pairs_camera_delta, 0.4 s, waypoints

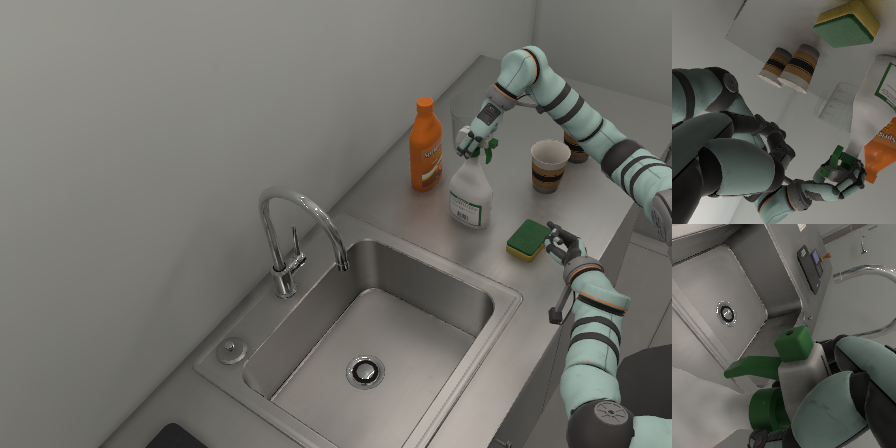R 298 -164 1404, -13 49 86, -69 58 -43, 33, tips 13 16 104, 17 61 105, 3 62 105. L 375 10 1192, -68 -56 48, -71 33 -62, 0, tips 28 -66 79, 24 -92 102, 5 -33 54. Camera 1156, -12 -68 -72

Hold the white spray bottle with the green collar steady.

R: position x=+0 y=+0 z=-1 grip=-3 thumb thumb_x=-1 thumb_y=-1 thumb_z=+0 index index_x=+0 index_y=+0 index_z=+0 middle middle_x=+0 middle_y=-7 middle_z=+1 | L: position x=+0 y=+0 z=+0 thumb thumb_x=+0 thumb_y=+0 thumb_z=+1 index index_x=+0 index_y=+0 index_z=+0 middle middle_x=+0 middle_y=+0 middle_z=+0
